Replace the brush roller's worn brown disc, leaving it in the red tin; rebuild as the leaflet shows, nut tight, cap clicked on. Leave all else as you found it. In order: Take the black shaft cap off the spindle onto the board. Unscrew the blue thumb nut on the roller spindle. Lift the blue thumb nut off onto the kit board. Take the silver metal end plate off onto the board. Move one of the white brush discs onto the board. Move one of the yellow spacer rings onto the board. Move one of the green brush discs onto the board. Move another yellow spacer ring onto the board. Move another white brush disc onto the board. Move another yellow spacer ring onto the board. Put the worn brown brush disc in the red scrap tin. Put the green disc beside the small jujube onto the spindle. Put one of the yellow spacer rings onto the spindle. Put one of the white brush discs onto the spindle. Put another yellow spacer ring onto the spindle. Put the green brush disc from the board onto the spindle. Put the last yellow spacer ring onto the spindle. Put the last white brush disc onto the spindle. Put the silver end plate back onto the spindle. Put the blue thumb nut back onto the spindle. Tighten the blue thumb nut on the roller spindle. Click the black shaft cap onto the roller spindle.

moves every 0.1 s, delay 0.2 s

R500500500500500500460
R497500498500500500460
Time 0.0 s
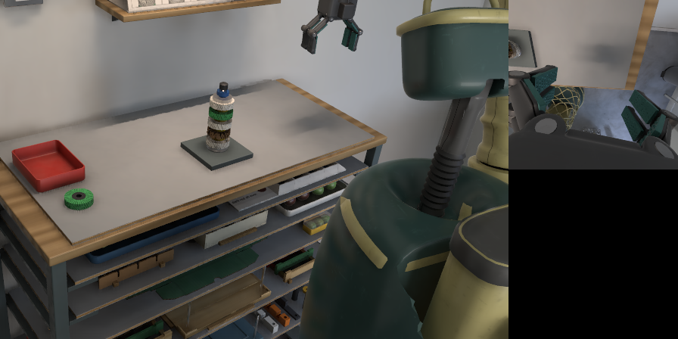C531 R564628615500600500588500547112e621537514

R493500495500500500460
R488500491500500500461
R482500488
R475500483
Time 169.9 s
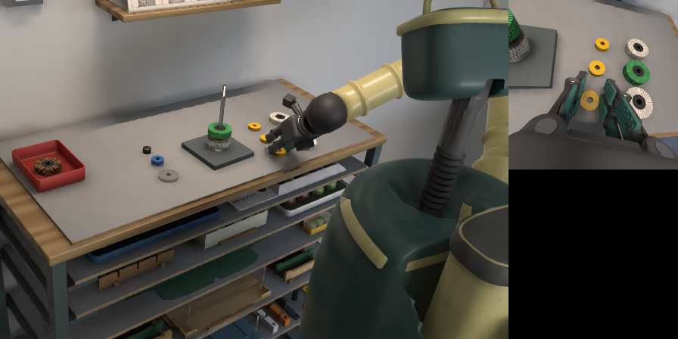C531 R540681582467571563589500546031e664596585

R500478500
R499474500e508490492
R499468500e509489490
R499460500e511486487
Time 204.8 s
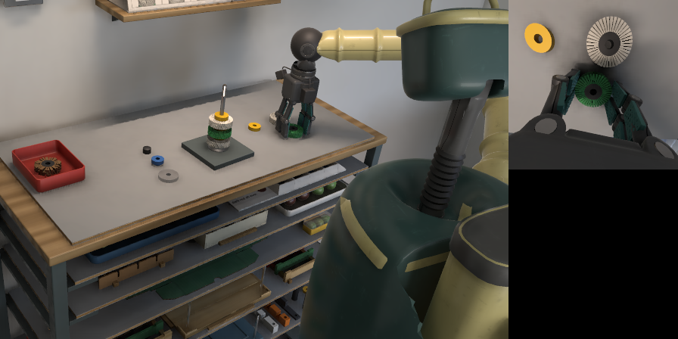C531 R550683611500600500589500546055e667610590

R500482499
R500478500
R500472501e501492496
R500467500e500491496
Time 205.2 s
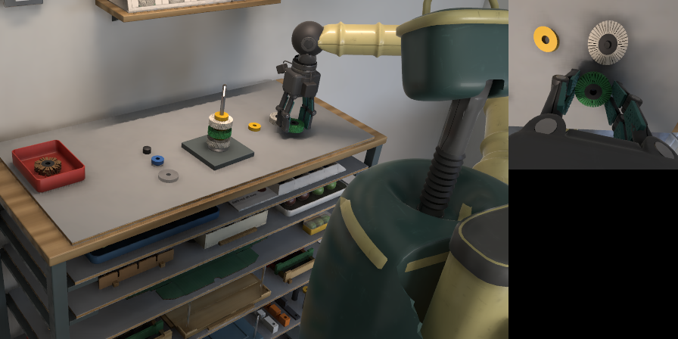C531 R550678611500600500589500546055e668608589

R499460500e499486494
R498454500e497483492
R499453499e497483491
R500453499e498483491
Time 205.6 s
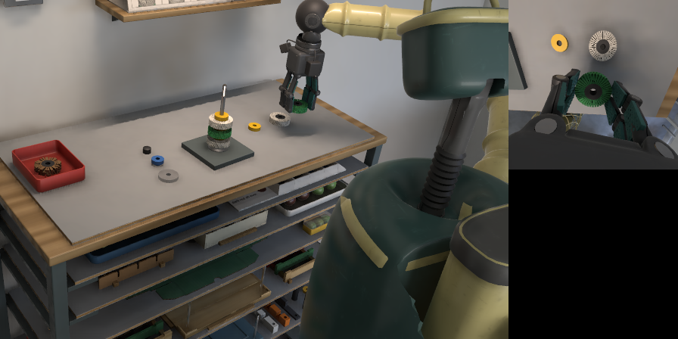C531 R550662611500600500589500546055e668603587

R500454499e496483492
R497456496e494483492
R490464492e488484493
R483472487e483485494
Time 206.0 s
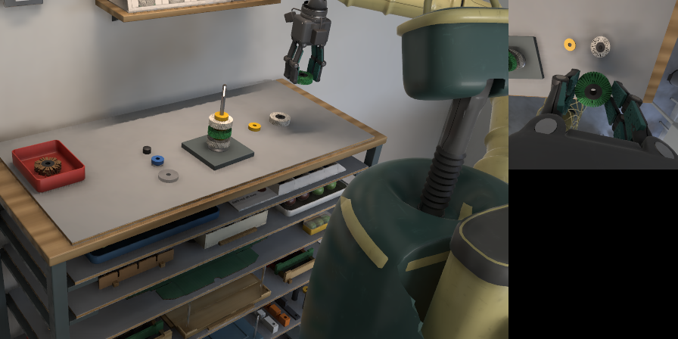C531 R549640610500600500589500546055e666594583

R476482481e478486496
R471489477e475488497
R466495473e471489497
R464498470e468489496
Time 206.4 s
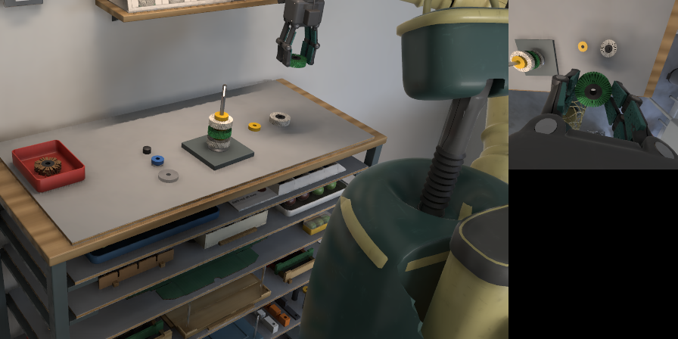C531 R541631604500600500589500546055e660589581

R463500469e467489496
R463500470e467490496
R463500471e466491495
R462500471e465492494
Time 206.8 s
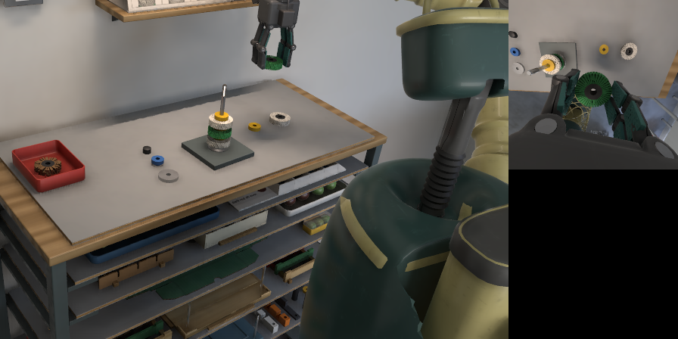C531 R525631592501600501589499546055e646584580

R464500472e466493493
R468500474e469494493
R475502479e476496494
R482504485e483498496
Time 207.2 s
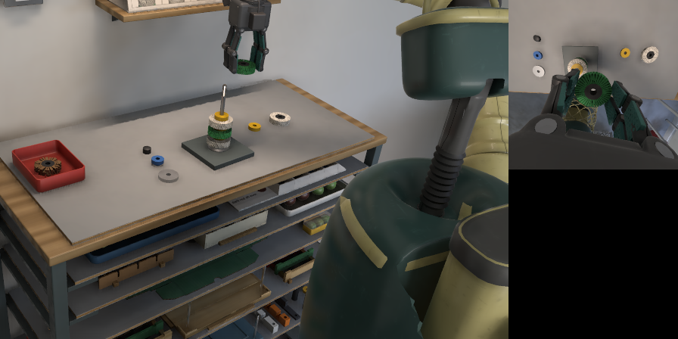C531 R509631581501600501589499546055e631580578

R490506491
R496508496
R498509499
R499509500
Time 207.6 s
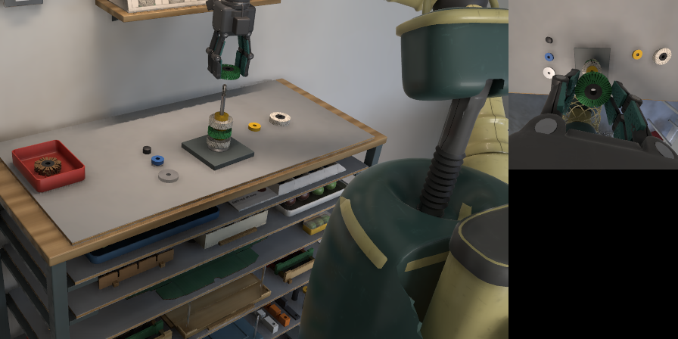C531 R502633575500600500589500546055e623579576

R499506500
hold
hold
R499502499
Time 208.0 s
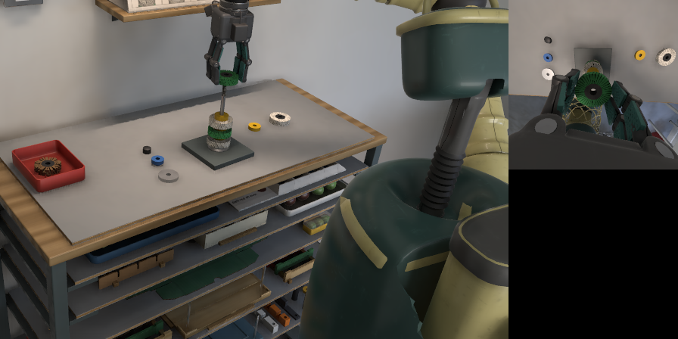C531 R502636575500600500589500546055e622579576

R499504499
R499506499
R499506499
R499506499e499505504
R499505500
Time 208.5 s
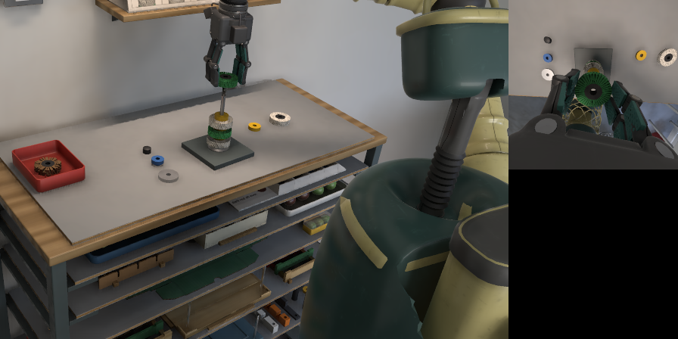C531 R501637575500600500589500546055e622580577

R500504500
hold
hold
hold
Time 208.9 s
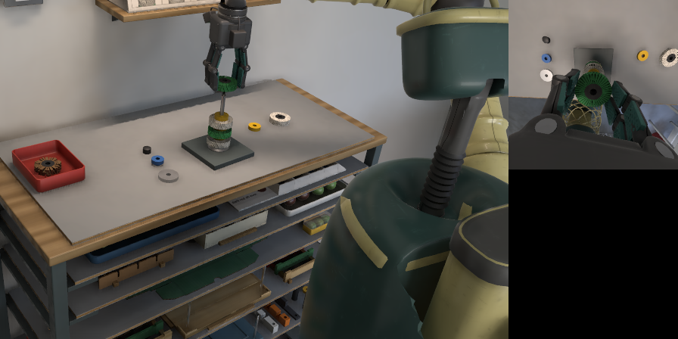C531 R501640575500600500589500546055e622581578

R500504500
R500510500
R499515500
R499518500
R499519499e499508506
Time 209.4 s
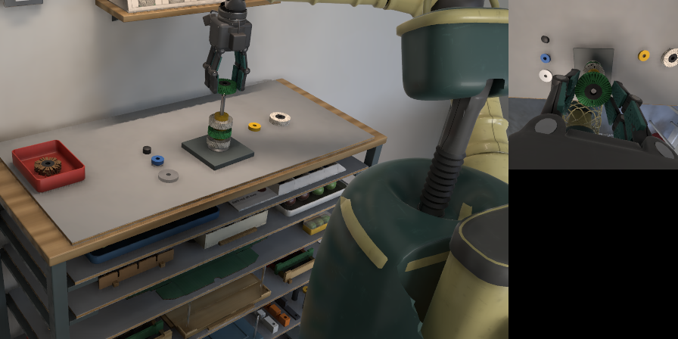C531 R501643575500600500589500546055e621582578

R500521500e499510507
R499521500
R500516500
R499513500
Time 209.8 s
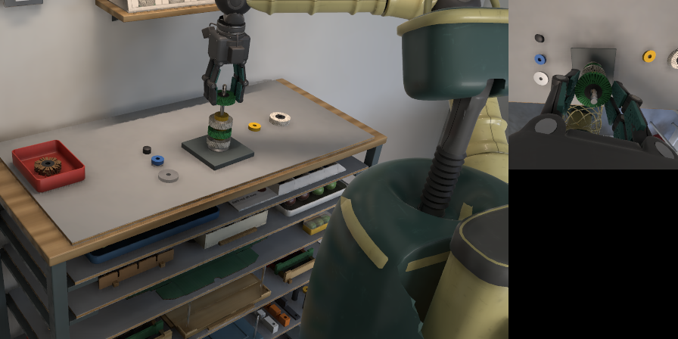C531 R501651575500600500589500546055e621585581

R499510500
R500507500
R500506500
R500504500
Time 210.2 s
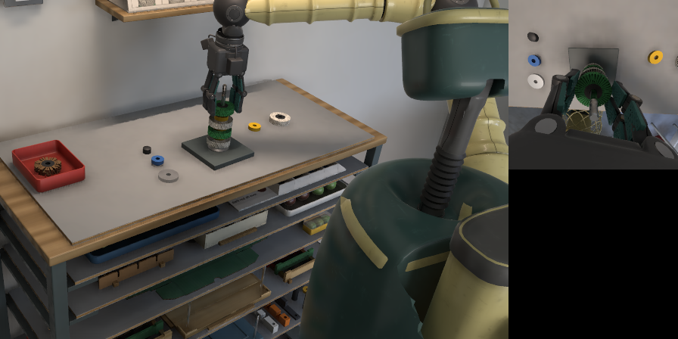C531 R501656575500600500589500546055e621586581

hold
hold
hold
R500500500500500500518
hold
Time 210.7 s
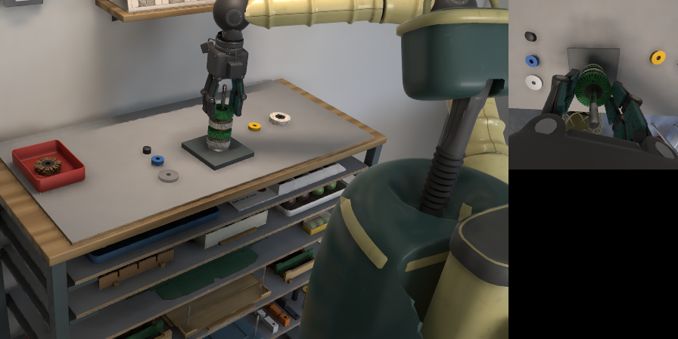C531 R501658575500600500589500546055e621586581

hold
hold
hold
hold
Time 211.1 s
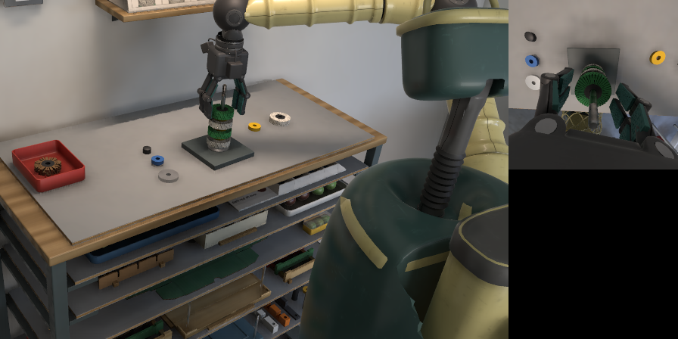C531 R501658575500600500589500546074e621586581

R500495499e500501501
R499489499e500499499
R499480500e501495496
R499473501e501492494
R500469501e501490493
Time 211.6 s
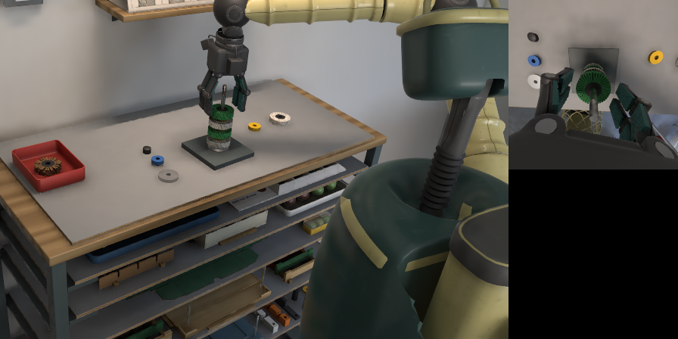C531 R501653575500600500589500546074e621586581

R500467501e501489493
R500467501e501489493
R503469505e503491494
R510479517e510498499
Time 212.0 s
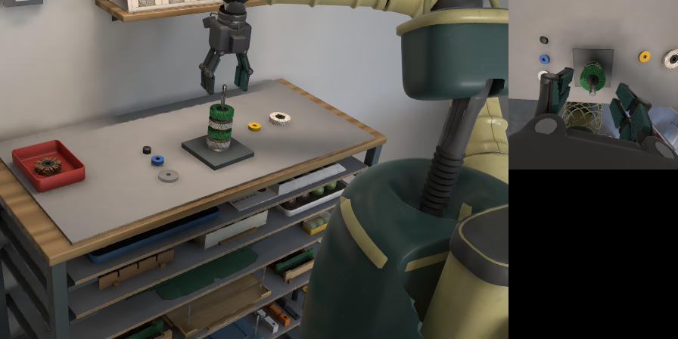C531 R501641576500600500589500546074e622582579

R517489530500500500478e516504504
R522496538e520507508
R524497540e521508509
R524498540e521509508
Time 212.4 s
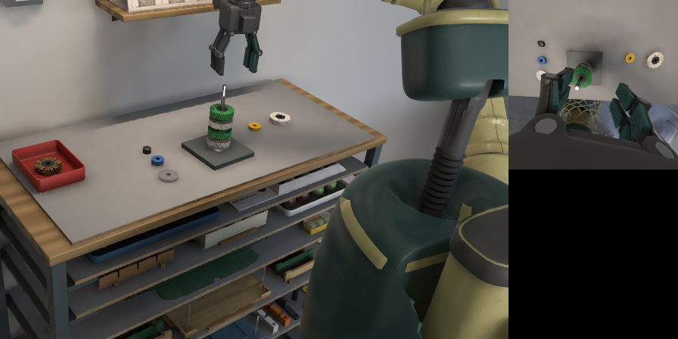C531 R508633587500600500589500546058e628582579

R523499540e519509507
R521504537e516510507
R518510532e514511508
R513519524e510512508
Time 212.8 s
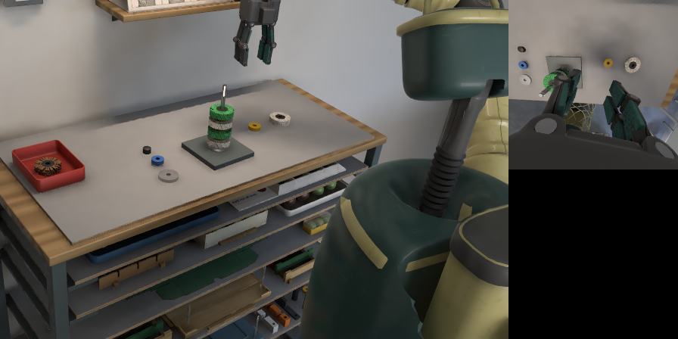C531 R519633604500600500589500546052e637586582

R509525517e508512508
R505532509e505513508
R502537504e503513509
R500542501e502514509
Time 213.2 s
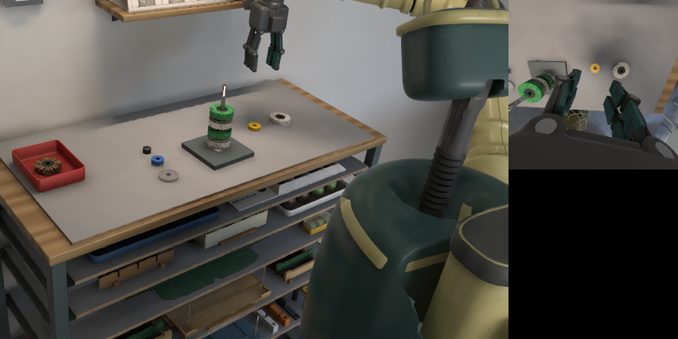C531 R523641611500600500589500546052e640590585

R499542500e501515509
R499543499e500516509
R500542500e500515508
R500538500e500514507
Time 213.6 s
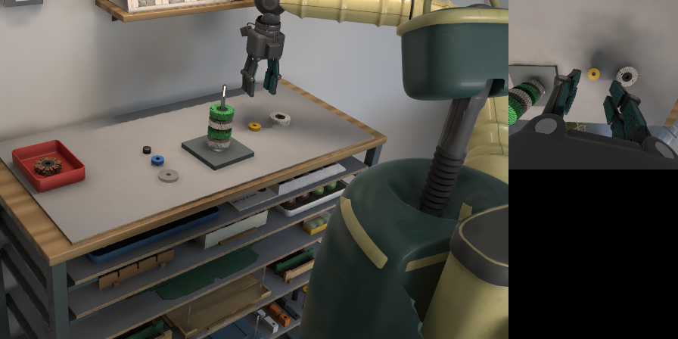C531 R523660612500600500589500546052e641597589

R501531500e500512506
R500521499e500509505
R500514498
R500507499
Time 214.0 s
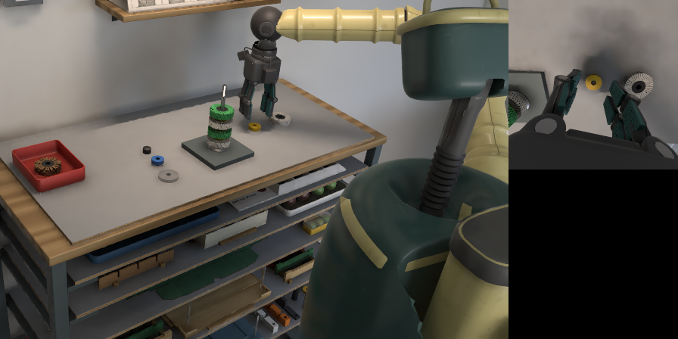C531 R524675612500600500589500546052e641603592

hold
hold
hold
R500503499
R501506499
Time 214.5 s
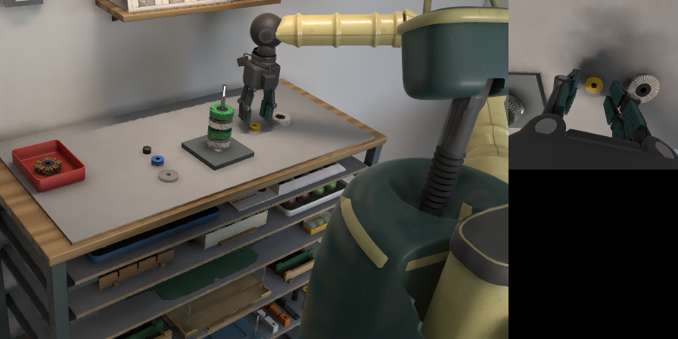C531 R524678612500600500589500546052e641604592

R501509500
R502510500
R502509499
R501507499
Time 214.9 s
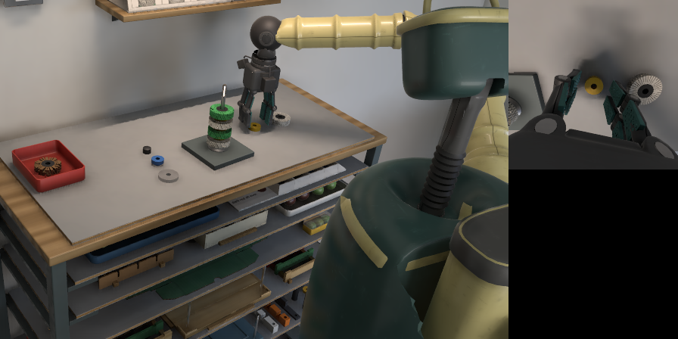C531 R524680612500600500589500546052e642605593

R500504499
R500502500
R500500500
R500499500500500500474
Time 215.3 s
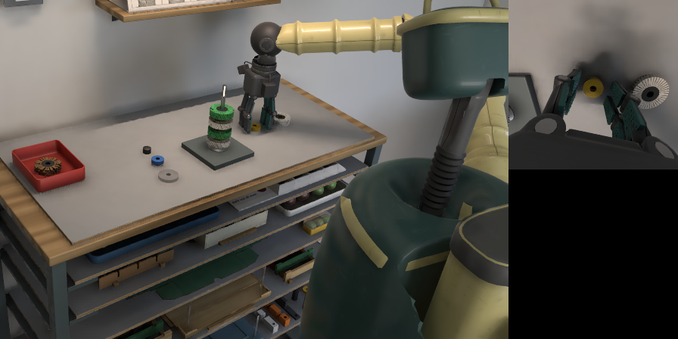C531 R525683611500600500589500546052e642606593

hold
hold
hold
hold
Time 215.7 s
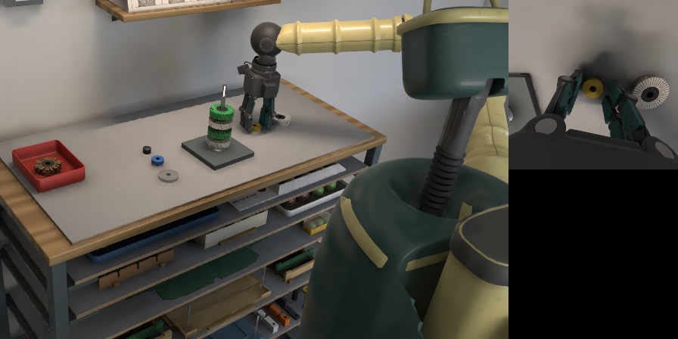C531 R525683611500600500589500546035e642606593

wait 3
R500495499e501501500
R500489499e501499499
R500482500e501495497
R500477500e501491496
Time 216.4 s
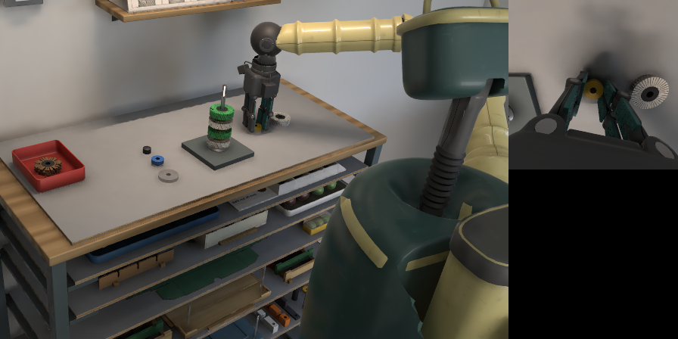C531 R525683611500600500589500546029e642606593

R500470499e501488495
R500463499e501486493
R499456500e500484491
R499452501e498483491
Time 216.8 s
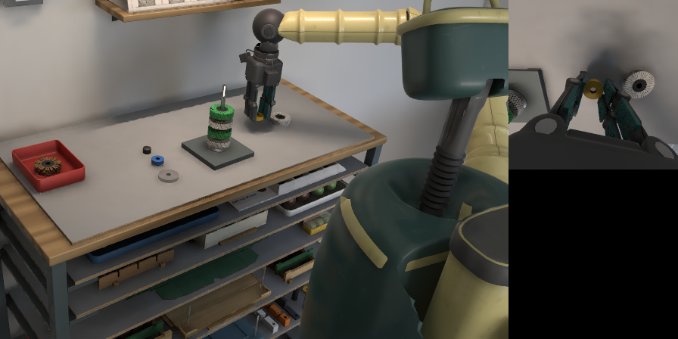C531 R525673611500600500589500546029e643602591

R499450501e497482490
R499451499e496482490
R497454497e494483490
R495458494e492484490
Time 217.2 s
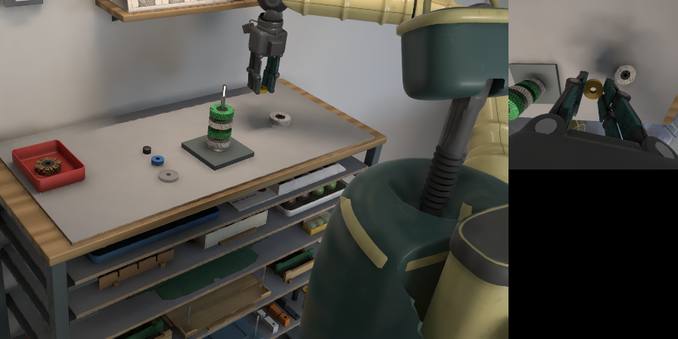C531 R525650612500600500589500546029e642593586

R491467487e490485490
R488475478e489486491
R483484469e486487491
R479492462e483489492
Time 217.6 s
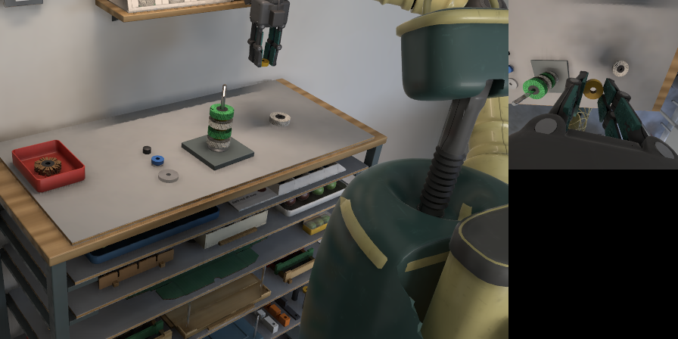C531 R522635609500600500589500546029e640588583

R477497459e481490492
R476499458e480489491
R476499459e479490491
R478499462e479492491
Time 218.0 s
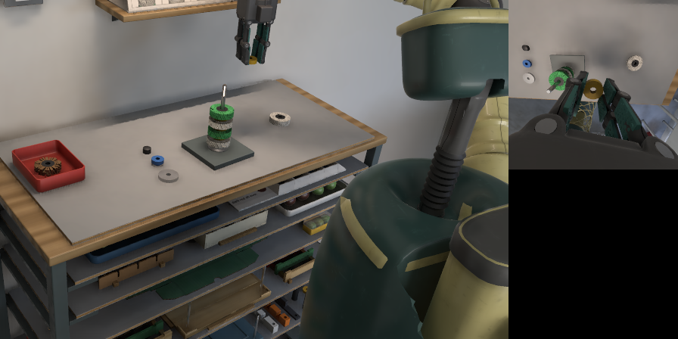C531 R514630594500600501589499546029e632583580

R483502469e483495493
R487505478e488497496
R492506488e493499499
R496508494e497502501
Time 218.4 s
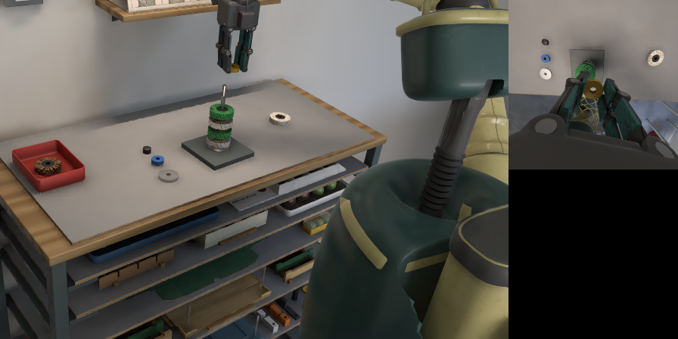C531 R503631577500600501589499546029e623579576

R499509497
R500509499
R500506499
hold
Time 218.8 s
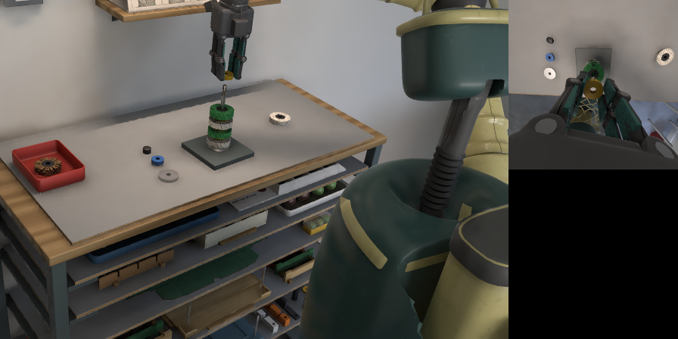C531 R501634575500600500589500546029e622579576

hold
hold
R500502501
R500505501
R500507500
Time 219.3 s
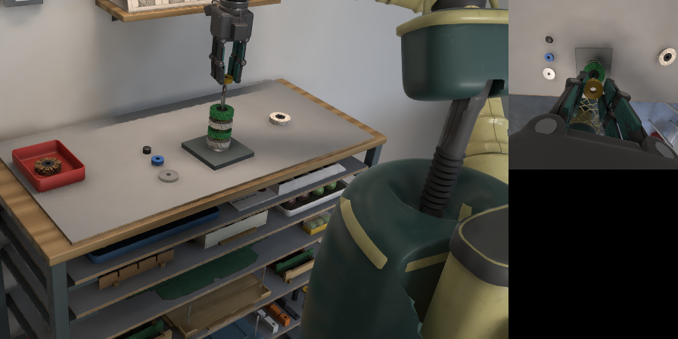C531 R501635574500600500589500546029e622580576

R500506500
R500505500
R500505499
hold
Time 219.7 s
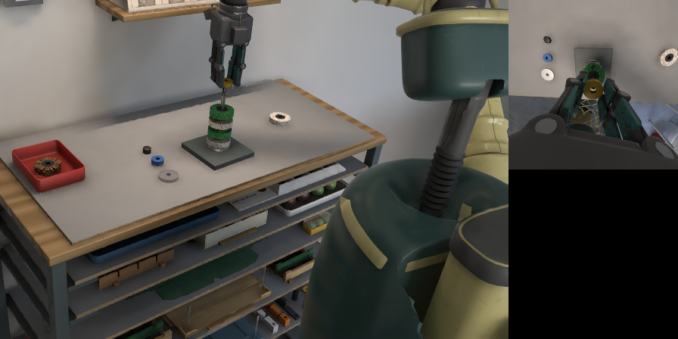C531 R501638575500600500589500546029e622580577

hold
hold
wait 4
R500505499e499504503
R500510499e499506505
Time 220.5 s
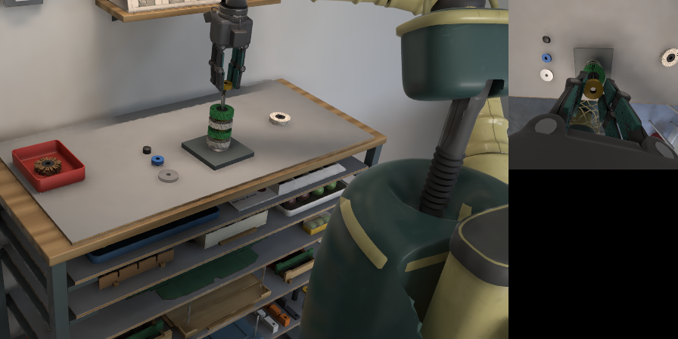C531 R502639575500600500589500546029e622580577

R500515499
R501518499
R501519499
R500518499
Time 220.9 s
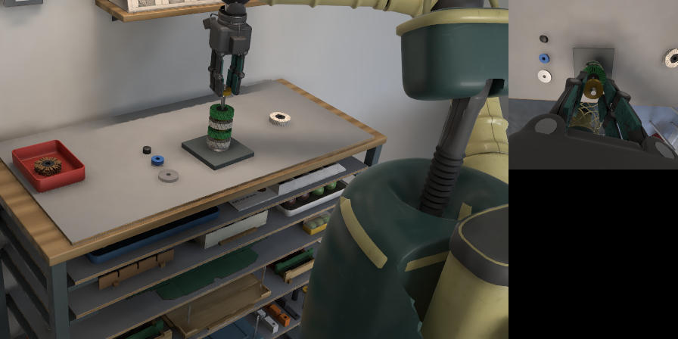C531 R502645575500600501589500546029e622582579

R500515499e498507505
R500510499e499507505
R500508499
R500507500
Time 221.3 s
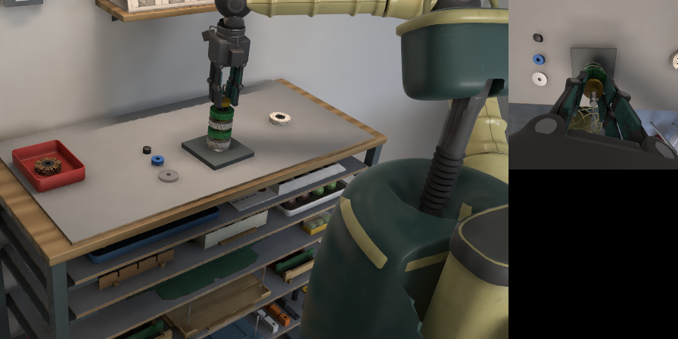C531 R502651575500600500589500546029e621585580

hold
hold
hold
R500500500500500500523
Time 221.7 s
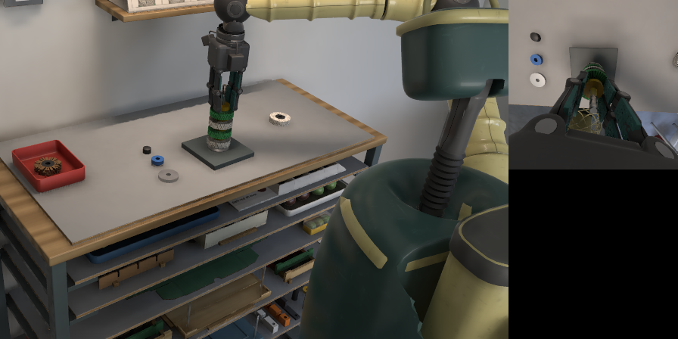C531 R502653575500600500589500546029e621585581

hold
hold
hold
hold
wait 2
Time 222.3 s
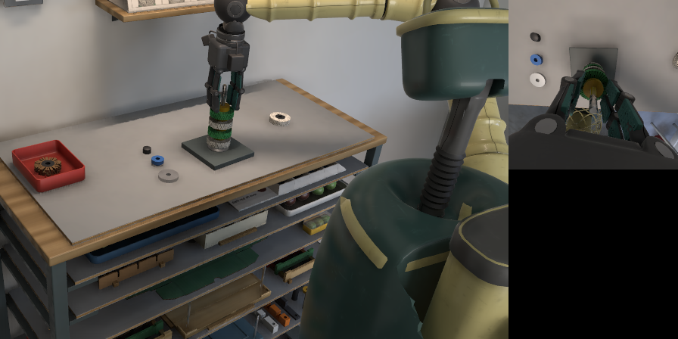C531 R502653575500600500589500546053e621585581

hold
R500495499
R500488499
R499478499e500494495
R499471499e500492494
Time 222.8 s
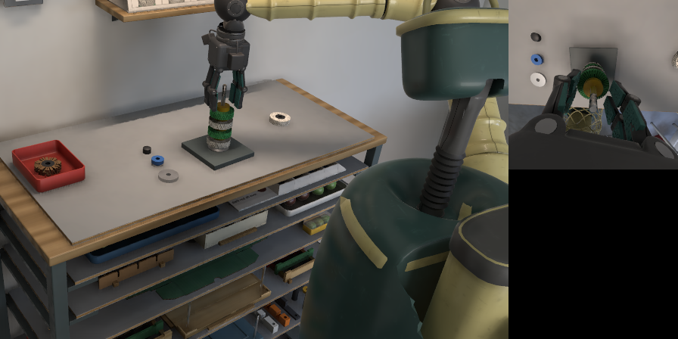C531 R502652575500600500589500546052e621585581

R500467500e501490493
R502466502e502489493
R508472512e508494496
R516481522e515499501
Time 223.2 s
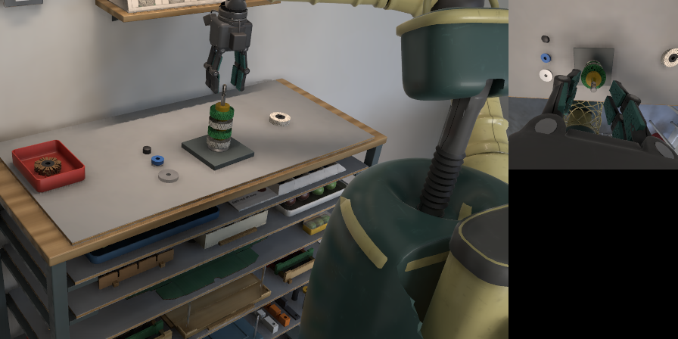C531 R502639575500600500589500546052e622581578

R524491533e522505507
R528498539500500500524e526508509
R528501540e526510509
R527500539e524510508
